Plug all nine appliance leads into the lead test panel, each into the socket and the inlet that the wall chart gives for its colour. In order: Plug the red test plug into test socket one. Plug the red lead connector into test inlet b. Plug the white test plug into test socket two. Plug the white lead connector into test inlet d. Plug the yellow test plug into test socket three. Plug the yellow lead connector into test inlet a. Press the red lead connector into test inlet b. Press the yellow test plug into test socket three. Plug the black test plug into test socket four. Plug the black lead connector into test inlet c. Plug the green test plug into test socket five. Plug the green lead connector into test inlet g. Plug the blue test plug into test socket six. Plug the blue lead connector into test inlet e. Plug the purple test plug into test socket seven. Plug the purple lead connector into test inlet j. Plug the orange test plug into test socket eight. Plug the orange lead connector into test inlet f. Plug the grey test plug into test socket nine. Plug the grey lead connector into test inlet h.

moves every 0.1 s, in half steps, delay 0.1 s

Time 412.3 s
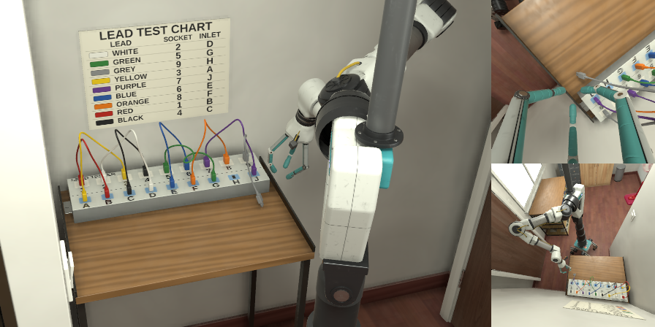C533 R540789675480597515441476577037t500475700i522512699m478512700e618653652

R441548457503564478500
R445548467529554477500
R449548475549542477500
R454544479563532477500
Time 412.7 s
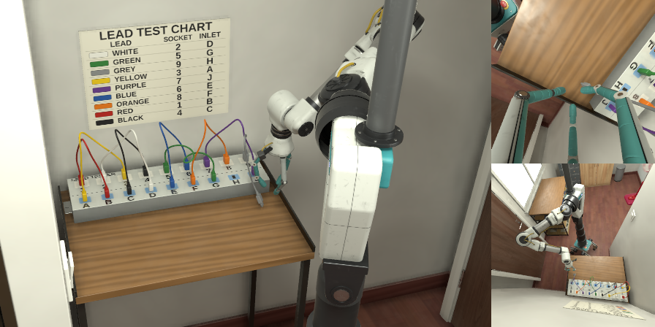C533 R532798668498599516470484594037t500475700i522512699m478512700e602665663

R456542481567526476500
R462546491560522481500
R470554501548516485500
R478552515530510491500
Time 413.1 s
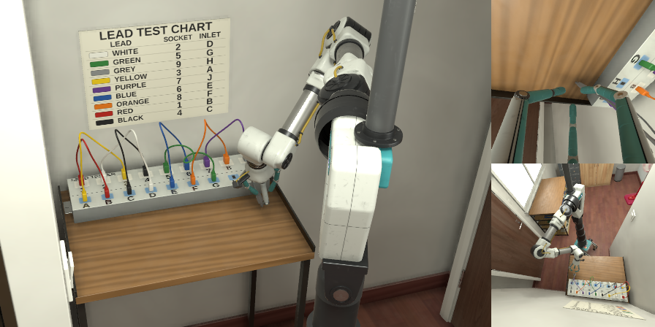C533 R526805667516587548481455587037t500475700i522512699m478512700e572682671

R487544522
R492526520
R498512510
hold
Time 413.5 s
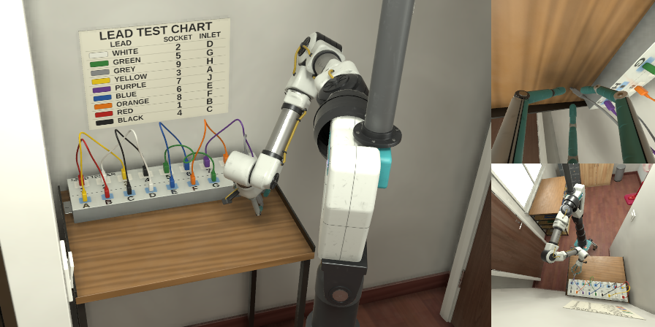C533 R523812671521579558483445582037t500475700i522512699m478512700e558691670

hold
hold
R500502508498502494500t500503500i498499500m503499500
R498504516498506488500t500504499i496498499m505498498
R499506526498506488500t500512497i485492496m516491495
